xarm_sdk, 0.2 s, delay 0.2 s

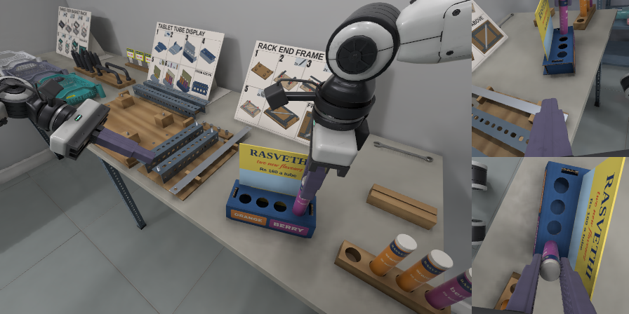R 447 -58 156, 12 0 -99, 99 -4 12, 27. L 471 301 139, 17 -80 -57, -99 -14 -10, 0. Base. Camera 152 19 473, 73 16 -67, 22 -98 0
right.set_servo_cartesian([447.0, -58.1, 156.0, 173.4, 0.0, 87.7])
right.set_gripper_position(177)
left.set_servo_cartesian([471.2, 300.6, 138.6, -169.9, -54.5, -90.3])
left.set_gripper_position(0)
base.move(0.0, 0.0, 0.0)

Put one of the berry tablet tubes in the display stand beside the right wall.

right.set_servo_cartesian([460.5, -59.3, 125.2, 179.2, 0.1, 87.7])
right.set_gripper_position(1)
left.set_servo_cartesian([471.3, 300.5, 138.6, -169.9, -54.5, -90.3])
base.move(-0.1, 0.0, 0.0)
